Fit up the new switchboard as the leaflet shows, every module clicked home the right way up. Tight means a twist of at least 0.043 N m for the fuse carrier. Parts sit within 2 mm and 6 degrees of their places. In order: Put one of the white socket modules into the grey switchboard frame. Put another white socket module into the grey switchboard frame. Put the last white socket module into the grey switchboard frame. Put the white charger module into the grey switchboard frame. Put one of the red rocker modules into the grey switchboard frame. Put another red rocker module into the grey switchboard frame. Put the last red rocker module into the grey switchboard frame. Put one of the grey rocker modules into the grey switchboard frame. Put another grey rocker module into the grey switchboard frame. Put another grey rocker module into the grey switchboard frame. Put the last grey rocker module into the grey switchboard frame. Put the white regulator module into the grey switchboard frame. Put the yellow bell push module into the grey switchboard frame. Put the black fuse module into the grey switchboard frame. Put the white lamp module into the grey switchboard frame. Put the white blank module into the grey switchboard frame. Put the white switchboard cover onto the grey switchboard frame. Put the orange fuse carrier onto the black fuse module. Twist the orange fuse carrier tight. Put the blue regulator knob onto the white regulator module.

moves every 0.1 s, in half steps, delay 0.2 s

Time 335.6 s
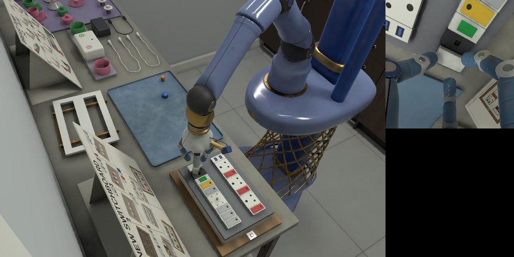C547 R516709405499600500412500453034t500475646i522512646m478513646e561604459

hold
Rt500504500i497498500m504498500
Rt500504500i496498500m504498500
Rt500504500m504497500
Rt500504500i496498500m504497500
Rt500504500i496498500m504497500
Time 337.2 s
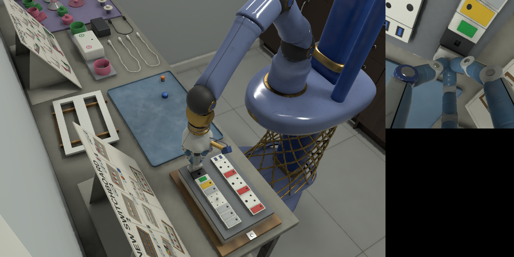C547 R516709405499600500412499453001t500492647i508504647m494504648e561604459

Rt500509495i489494493m512493492
Ri488493493m513493492
Rm512493492
hold
R500502500
R500504500
R500506500
R500506500
R502506499
R503508501
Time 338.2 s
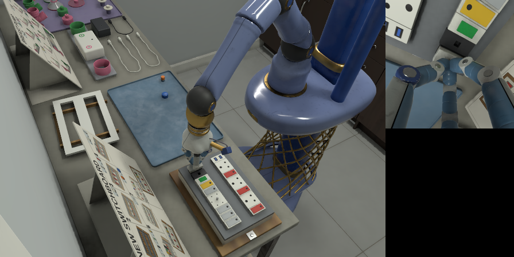C547 R516709405499600500412499453000t500493647i506503647m495503647e561604458

R502510499
R499510498t500509496
R499508498
R500510500
R500510500
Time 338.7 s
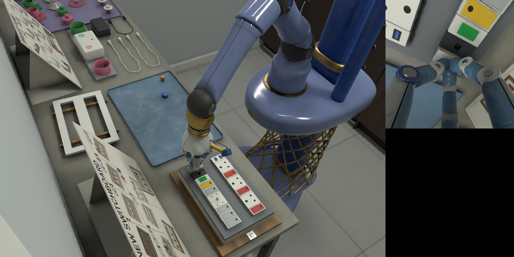C547 R516711405499600500412499453000t500493647i506503647m495503647e561605458

R499512498
R499514498
R499514498
R499516498
R500516500
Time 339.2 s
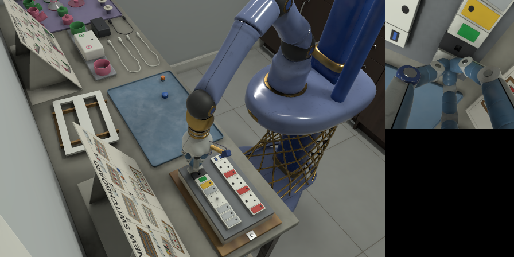C547 R516712405499600500412499453000t500493647i506503647m495503647e560606457

R500516500
R499500498
hold
R500502500
hold
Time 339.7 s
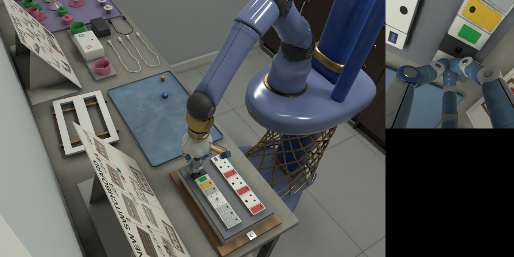C547 R516714405499600500412500453000t500493647i506503647m495503647e560606457

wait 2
R500500500
R500494500
R501484502m512493493
R501468502t500505497i493496496m508495495
R501458502t500501499i497499498m503498498
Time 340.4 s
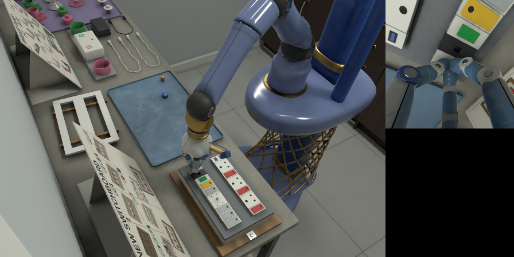C547 R516713405499600500412500453000t500493647i506503647m495503647e560606457

R503456501t500493500i505503500m494503499
R502458499t500499500i501501500m498501499
R500468500t500494500i505503500m494504500
R498480501t500491500i509505500m491505500
R498490501t500490500i509505500m491505500
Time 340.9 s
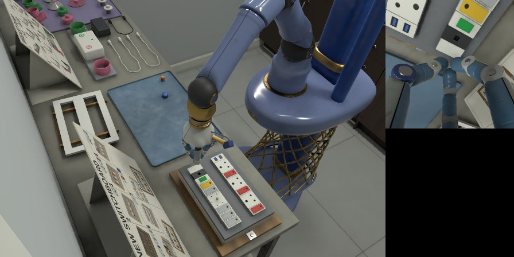C547 R516702405499600500412499453004t500489647i509505647m492505646e563602460

hold
hold
hold
B500499500
B503493500
R500500500 B509481500
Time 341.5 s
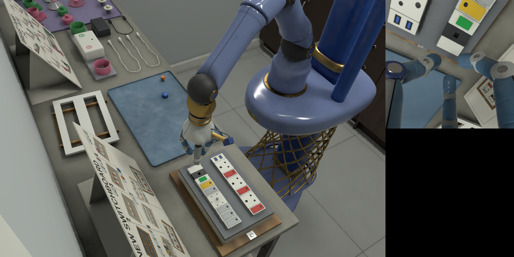C547 R516700405499600500412499453025t500479647i518510647m482510647e564601461

B515468500
B519458500
B521452499
B522449499
B522450500
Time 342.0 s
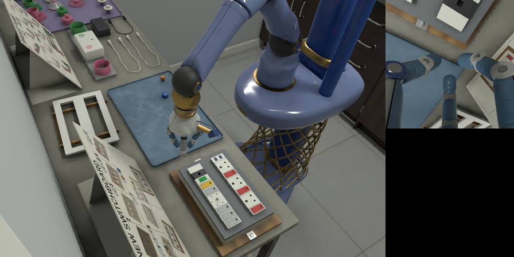C547 R504700414499600500412499453025t500479647i518510647m482510647e552601470

B520456500
B516464500
B510477500
B504490500
hold
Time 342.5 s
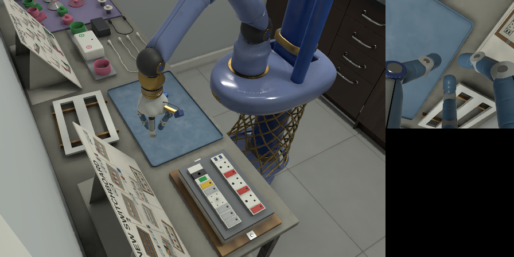C547 R482700431500600500412500453025t500479647i518510647m482510647e530601486

hold
hold
hold
hold
R487500505t500498500i502501500m498501500
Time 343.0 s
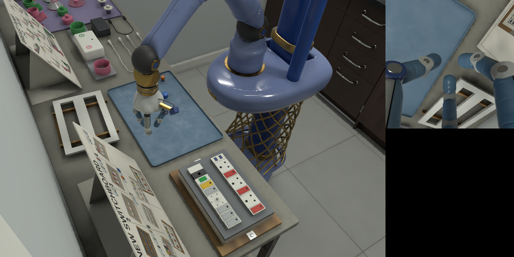C547 R480700432499600500412499453025t500479647i518510647m482510647e528601488

R472502512
R457502520500502500500t500493500i506504500m493504500
R446500527500504500500t500498500i502501500m498501500
R437502531t500494500i505503500m495503500
R430504534500502500500t500499500i502501500m499501500
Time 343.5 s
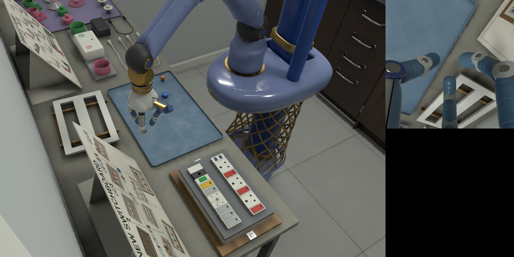C547 R474700435500600500412500453030t500477647i520511647m480511647e525603488

R424506536t500493500i506504500m494504500
R423508539501504502500t500499500i501501500m498501500
R423512539t500494500i505503500m494503500
R424512536498504501500t500499500i501501500m499501500
R426514535t500493500i506503500m494503500
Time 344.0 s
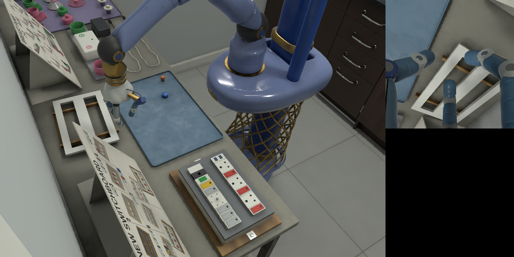C547 R455702444500600500410500456044t500470647i526515647m474515647e515609491

R428516535501502502500t500499500i502501500m499501500
R427518533501504502500t500494500i506503500m494503500
R425522534t500499500i501501500m499501500
R428528535498502501500t500493500i506503500m494503500
R434534530499502503500t500490500i509505500m491505500
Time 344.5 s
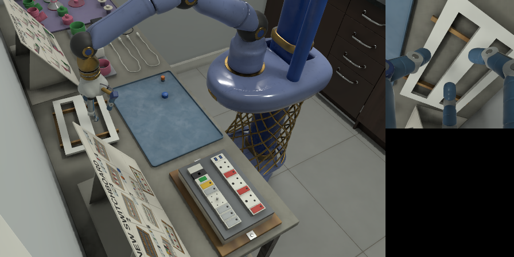C547 R434706454500600500409500459053t500465647i530517647m470517647e503622493

R452540520501502502500t500485500i513507500m487507500
R469542513m490506500
R485532506t500494499
R496520502
R500510500
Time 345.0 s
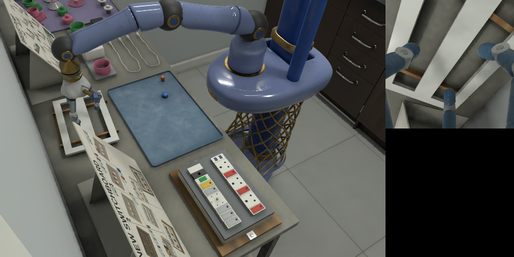C547 R419716462501600500408501460082t500450647i542524647m458524647e492641494

hold
hold
hold
R500506500498502501500
R500512500
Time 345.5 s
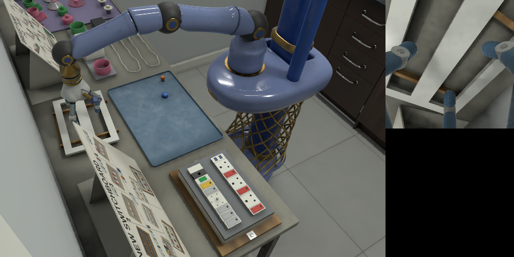C547 R418719462500600500408500460087t500448646i545525647m456526647e492643494

R501516502
R501520502
R498520501
R498520501
R498516501
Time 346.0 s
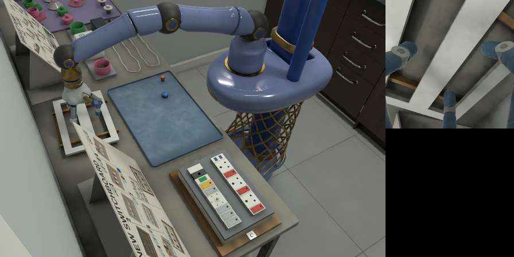C547 R418723462500600500408499461087t500448646i545525647m456526647e492643495

R500510500
R500506500
hold
hold
R500500500
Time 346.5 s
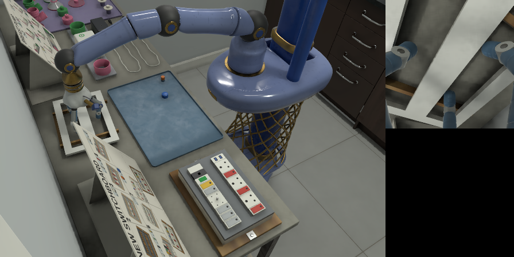C547 R418726462500600500408499461087t500448646i545525647m456526647e491645494

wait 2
Rt500503501i498499500m502499500
Rt500505501i496498500m504498500
Rt500505500
Rt500505500i496498500m504498500
Rt500505500i496498500m504497500
Rt500505500i496498500m504497500
Rt500505500i495497500m504497500
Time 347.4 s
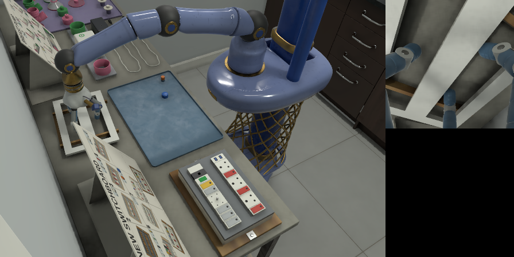C547 R418726462500600500408499461078t500454647i541524647m459524647e491645494

Rt500505500i495497500m505498500
Rt500506500i495497500m505497500
Rt500506500i495497500m505497500
Rt500506500i495497500m505497500
Rt500506500i495497500m505497500
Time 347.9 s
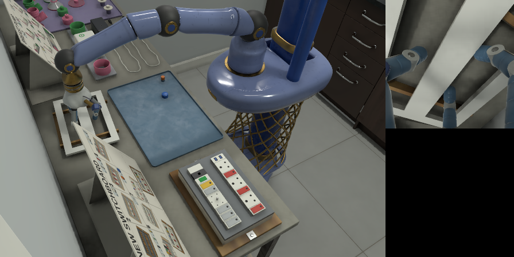C547 R418726462500600500408499461064t500462647i535520647m465521647e491645494

Rt500506500i494497500m505497500
Rt500501499i499499499m505497499
Rt500500499m505496499
Rm505496499
hold
Rt500501500m505497500
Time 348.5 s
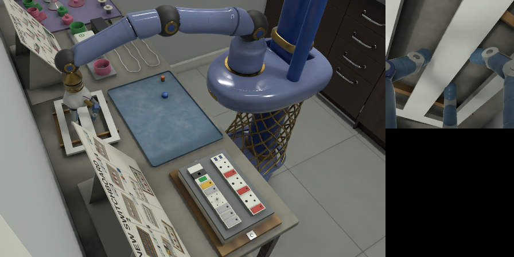C547 R418726462500600500408499461052t500466647i530518647m472517647e491645494

Rt500501500m504497500
Rm505496500
Rm505496499
Rm506495499
Rm502498499
Rt500508498i493496498m508494496
Rt500514496i485492495m515490493
Rt500518494i481489493m520486490
Ri486490494m517486491
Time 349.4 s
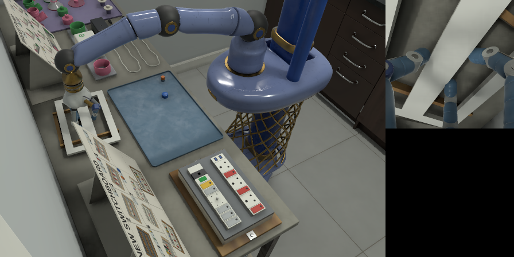C547 R418726462500600500408499461048t500465647i529517646m477515647e491645494

Rt500519493i491491496m513485492
Rt500518494i496492498m510484493
Ri496491498m509483493
hold
Ri496490497m508482493
hold
Ri497490497m507481493
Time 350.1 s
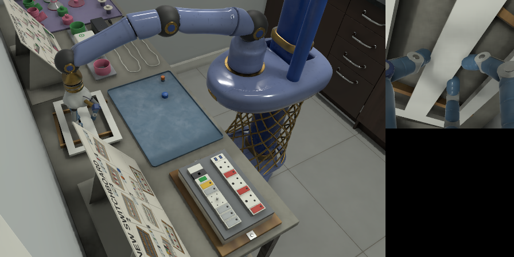C547 R418726462500600500408500461036t500466647i519513644m484514645e491646494

hold
hold
Ri498491498m506481494
hold
hold
Rt500520493i500490498
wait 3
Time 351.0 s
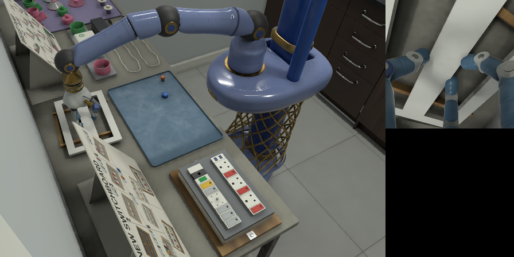C547 R418726462500600500408500461037t500465647i519512644m483513646e491646494

Ri501490498
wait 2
R500496500
R500492500
R500490500i501490498m505483494
R503488501
R503488501
R503488501
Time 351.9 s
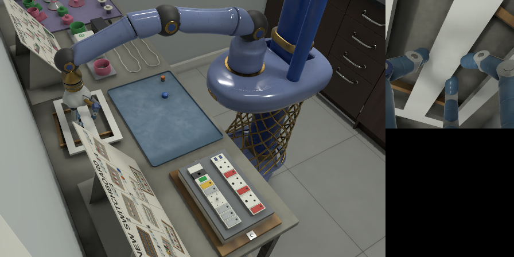C547 R418725462500600500408499461037t500464647i520511644m484513645e491645494

hold
R500496500
R500498500
hold
hold
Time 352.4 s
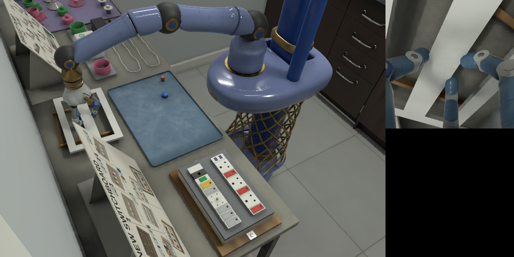C547 R418723462499600500408499461037t500464647i521511644m484513645e492643495

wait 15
R503492501
R506484504
R509476507
R515470509
R527466513
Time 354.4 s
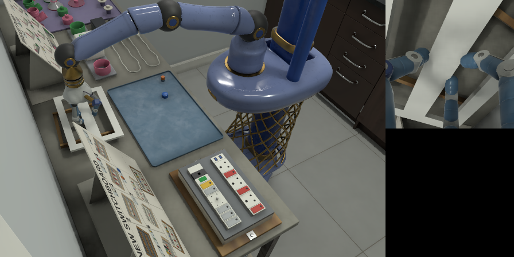C547 R419721463499600500408499461037t500464647i521511644m484513645e492641495

R539462514
R550462516
R562464518
R567468515
R571474509
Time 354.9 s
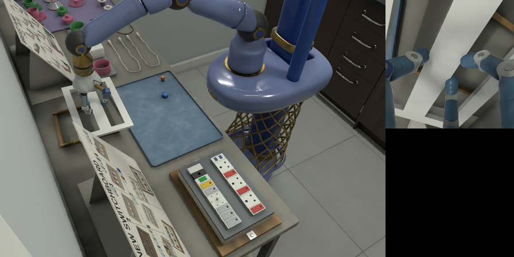C547 R429712466499600499408499461037t500464647i521511644m484513645e499624498

R571480503
R570484497
R570484490
R570484486498498496500
R571488483
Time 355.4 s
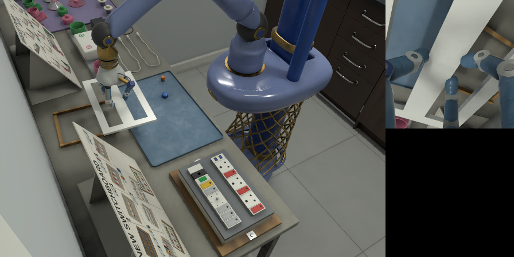C547 R449706467499600499408498461037t500464647i521511644m484512645e513606501

R568490482
R568492476499498498500
R566494470498498496500
R563494465
R562496461498500496500
